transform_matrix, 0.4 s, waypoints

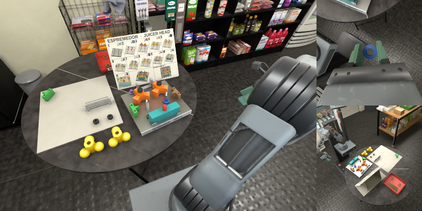R 304 -341 219, 48 41 -78, 65 -76 0, 36. Base. Head -20 49. Camera 13 140 665, 62 -23 -75, -34 -94 0
matrix: 0.595 0.647 0.477 0.304 0.504 -0.762 0.407 -0.341 0.627 -0.002 -0.779 0.219; gripper: 0.036
base: 0.000 0.000 0.000
head: -0.350 0.850

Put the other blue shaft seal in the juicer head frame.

matrix: 0.379 0.875 0.300 0.388 0.683 -0.483 0.548 -0.209 0.625 -0.003 -0.781 0.210; gripper: 0.026
